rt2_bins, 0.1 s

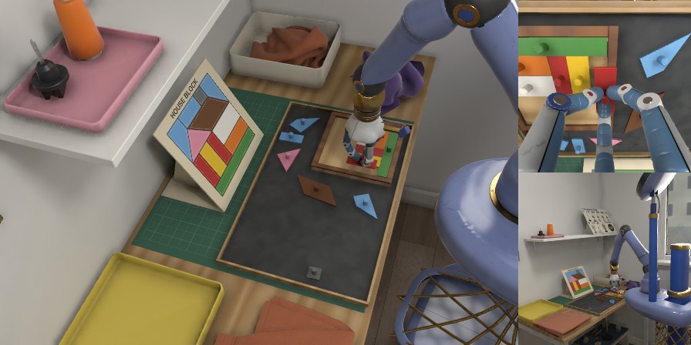R 437 -11 78, 0 0 -100, 32 95 0, 6, tips 0 -10 146, 11 6 147, -10 5 147. Base. Camera 134 822 1092, 38 -51 -77, -85 -52 -8

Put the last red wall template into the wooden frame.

0 129 126 123 128 128 128 255 128 128 128 128 128 128 128 128 128 128 128 128
